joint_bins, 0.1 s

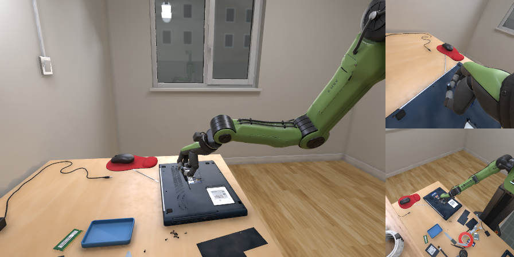R joints 0 30 100 -72 78, 496 -394 833, 27 13 -95, 43 -90 0, 1, tips 18 34 106, 19 56 107, 6 45 66, -10 42 59. Torso joints 747. Camera 543 244 1181, -11 -96 -27, -99 12 1

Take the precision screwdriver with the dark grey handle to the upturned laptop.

127 129 129 125 127 1 128 128 128 128 128 128 128 128 128 128 128 128 128
